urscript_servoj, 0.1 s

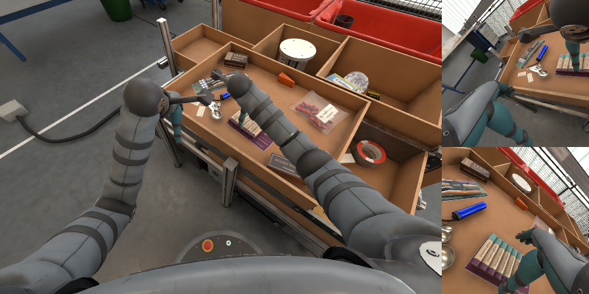R joints 47 13 -41 80 0 -104 77, 545 -162 66, -1 -1 -100, 64 -77 1, 96, tips 15 -12 123, 21 106 124, 4 106 125, -13 107 121, -28 103 103. L joints 34 7 -26 118 6 -112 29, 460 80 151, 0 0 -100, -100 0 0, 96, tips 15 12 123, 21 -106 124, 4 -106 125, -13 -107 122, -28 -104 102. Torso joints 465. Camera 122 -7 554, 52 -5 -85, -10 -99 0
servoj([0.8126, 0.2261, -0.7197, 1.3897, -0.0023, -1.8180, 1.3438]) # right
rq_move(0) # right
set_thumb([0.015, -0.012, 0.123]) # right
set_index([0.021, 0.106, 0.124]) # right
set_middle([0.004, 0.106, 0.125]) # right
set_ring([-0.013, 0.107, 0.121]) # right
set_little([-0.028, 0.103, 0.103]) # right
servoj([0.5994, 0.1255, -0.4544, 2.0514, 0.0969, -1.9515, 0.4976]) # left
rq_move(0) # left
set_thumb([0.015, 0.012, 0.123]) # left
set_index([0.021, -0.106, 0.124]) # left
set_middle([0.004, -0.106, 0.125]) # left
set_ring([-0.013, -0.107, 0.122]) # left
set_little([-0.028, -0.104, 0.102]) # left
set_torso([0.465])

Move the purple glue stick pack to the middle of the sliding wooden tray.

servoj([0.7989, 0.2203, -0.7241, 1.3558, -0.0103, -1.7777, 1.3535]) # right
set_little([-0.028, 0.105, 0.103]) # right
